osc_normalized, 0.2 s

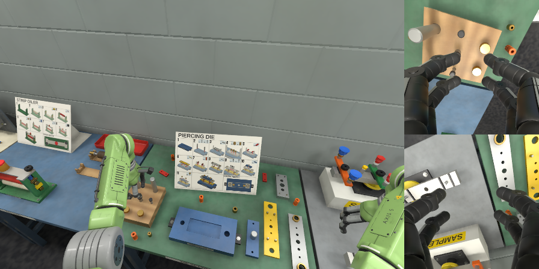R 352 -514 242, 0 0 -100, 57 82 0, 66, tips 18 -41 147, 18 41 147, -18 41 147, -18 -41 147. L 585 239 180, 0 0 -100, -100 4 0, 30, tips 18 23 146, 18 -23 147, -18 -23 147, -18 24 147. Base. Head -3 40. Camera 120 -6 861, 76 -4 -64, -5 -100 0

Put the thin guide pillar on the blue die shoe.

[0.000, 0.000, 0.000, 0.000, 0.000, 0.000, -0.05, 0.000, 0.000, 0.000, 0.000, 0.000, 0.000, 0.000, 0.000, 0.000, 0.000, 0.000, 0.000, 0.000, 0.000, 0.000, 0.000, 0.000, 0.000, 0.51, 0.000, 0.000, 0.000, 0.000, 0.000, 0.000, 0.000, 0.000, 0.000, 0.000, 0.000, 0.000, 0.276, -0.012, 0.051, 0.000, 0.000]
